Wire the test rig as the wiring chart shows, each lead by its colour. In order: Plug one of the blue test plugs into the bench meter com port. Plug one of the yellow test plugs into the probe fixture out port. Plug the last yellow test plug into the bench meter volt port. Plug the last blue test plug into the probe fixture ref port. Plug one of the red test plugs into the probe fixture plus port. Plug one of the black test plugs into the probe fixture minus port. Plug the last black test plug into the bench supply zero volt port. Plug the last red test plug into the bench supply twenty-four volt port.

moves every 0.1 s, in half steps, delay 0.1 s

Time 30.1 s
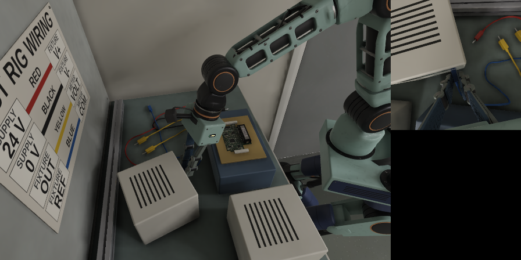C545 R489633349470594485455500589026e589535379

R502494501
R506482502
R511464505
R515448511500498500500
R503450527500494500504
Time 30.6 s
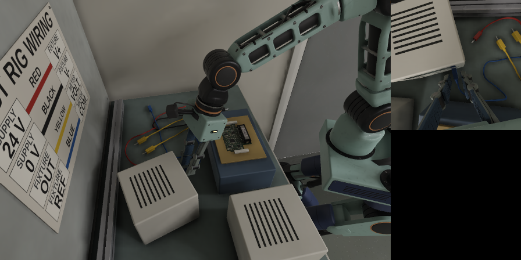C545 R491629350470594485455500589026e592534379

R477472550501488498500
R451496571500484497500
R433510582500482497500
R424516585500484500500
R417518581500484500500
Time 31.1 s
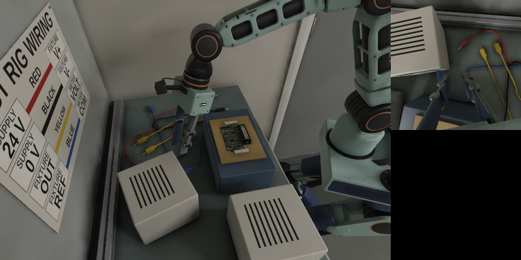C545 R480624367474595482443500582030e582539386

R414518578500484500500
R413518576502484501500
R424518564502486501500
R438520549502488501500
R455520532500492503500
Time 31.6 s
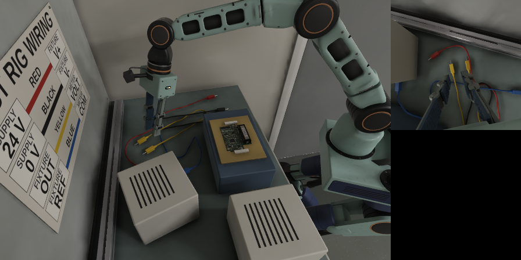C545 R459629387478595479432501573030e559557396

R471518516500494503500
R484514506
R493508500
R498504499
hold
